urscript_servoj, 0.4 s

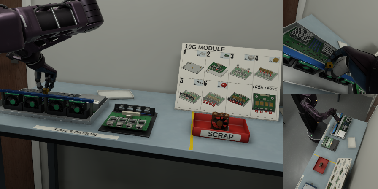R joints 101 33 -120 116 49 -74 112, 500 -99 99, -1 1 -100, 96 -29 -1, 18, tips 14 24 104, 20 53 105, 5 57 105, -9 36 47, -18 35 42. Torso joints 704. Base. Camera -508 -592 447, 94 12 -31, 14 -99 5
servoj([1.7597, 0.5836, -2.0981, 2.0305, 0.8628, -1.2884, 1.9514])
rq_move(197)
set_thumb([0.014, 0.024, 0.104])
set_index([0.020, 0.053, 0.105])
set_middle([0.005, 0.057, 0.105])
set_ring([-0.009, 0.036, 0.047])
set_little([-0.018, 0.035, 0.042])
set_torso([0.704])
set_base([0.000, 0.000, 0.0000])

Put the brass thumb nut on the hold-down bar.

servoj([1.9030, 0.2755, -2.3023, 1.8237, 1.3222, -1.3929, 2.5290])
rq_move(243)
set_thumb([0.013, 0.040, 0.098])
set_index([0.019, 0.046, 0.103])
set_middle([0.005, 0.047, 0.102])
set_ring([-0.009, 0.035, 0.047])
set_little([-0.018, 0.034, 0.043])
set_torso([0.705])
set_base([0.000, 0.000, -0.0005])
